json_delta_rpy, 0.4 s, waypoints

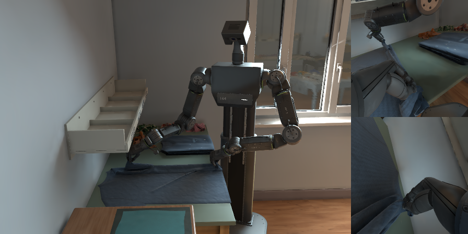R 374 -539 91, -14 -47 -87, 75 -62 22, 0, tips 13 30 105, 18 42 106, 4 42 107, -10 39 103, -23 40 92. L 173 -95 55, -44 -16 -88, -23 97 -7, 0, tips 13 -29 104, 18 -39 104, 3 -39 106, -10 -38 103, -23 -40 92. Base. Camera 1798 249 867, -90 -32 -31, -33 94 -2

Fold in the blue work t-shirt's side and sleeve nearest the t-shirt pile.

{"right": {"position": {"x": 48.4, "y": 17.8, "z": -32.7}, "rotation": {"roll": 3.0, "pitch": 9.6, "yaw": -2.6}, "thumb": {"thumb_x": 4.5, "thumb_y": 35.9, "thumb_z": -20.6}, "index": {"index_x": -3.0, "index_y": -19.3, "index_z": -10.1}, "middle": {"middle_x": -0.1, "middle_y": -13.4, "middle_z": -7.7}, "ring": {"ring_x": 0.2, "ring_y": 0.1, "ring_z": -0.3}, "little": {"little_x": 0.1, "little_y": 0.5, "little_z": -0.1}}, "left": {"position": {"x": 22.9, "y": 8.5, "z": -17.0}, "rotation": {"roll": -2.4, "pitch": 6.2, "yaw": -0.2}, "thumb": {"thumb_x": 3.8, "thumb_y": -31.7, "thumb_z": -17.1}, "index": {"index_x": -3.5, "index_y": 18.6, "index_z": -10.6}, "middle": {"middle_x": 1.1, "middle_y": 10.5, "middle_z": -6.2}, "ring": {"ring_x": 0.0, "ring_y": -0.1, "ring_z": 0.0}, "little": {"little_x": -0.7, "little_y": -0.7, "little_z": -0.1}}, "base": {"forward": 0.0, "left": -0.1, "turn_left": 0.0}}
